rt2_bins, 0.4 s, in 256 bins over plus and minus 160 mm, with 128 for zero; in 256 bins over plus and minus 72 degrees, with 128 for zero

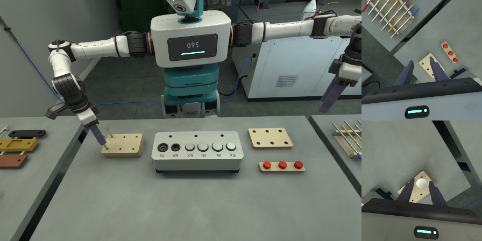R 370 -427 128, 0 0 -100, -82 -57 0, 49. L 417 445 228, 0 0 -100, 78 -63 0, 55. Base. Camera 858 -93 664, -71 1 -71, 9 99 -7

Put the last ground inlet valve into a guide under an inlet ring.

0 128 128 133 128 128 128 255 128 128 128 128 128 128 145 128 128 128
